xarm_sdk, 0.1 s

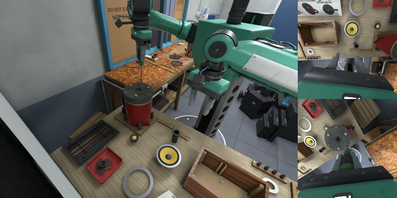R 571 -56 369, 0 0 -100, 2 -100 0, 29. L 505 284 297, 0 0 -100, 20 -98 0, 50. Base. Camera 837 516 602, -39 -69 -61, -88 46 4
right.set_servo_cartesian([571.2, -56.3, 368.7, -179.9, -0.1, 1.1])
right.set_gripper_position(224)
left.set_servo_cartesian([505.0, 283.7, 297.0, -180.0, -0.1, 11.4])
left.set_gripper_position(388)
base.move(0.0, 0.0, 0.0)

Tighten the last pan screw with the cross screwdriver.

right.set_servo_cartesian([571.7, -58.9, 361.9, -180.0, -0.1, -25.4])
right.set_gripper_position(0)
left.set_servo_cartesian([505.6, 283.5, 297.0, -180.0, -0.1, 11.4])
base.move(0.0, -0.1, 0.0)
